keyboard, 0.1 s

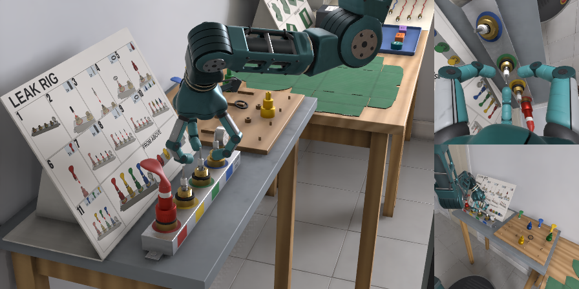R -33 535 1063, 0 100 0, 28 0 -96, 43, tips 0 -30 136, 25 15 137, -26 15 137. Base. Camera 605, 0 43 90, 100 0 0

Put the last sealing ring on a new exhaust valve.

> r10
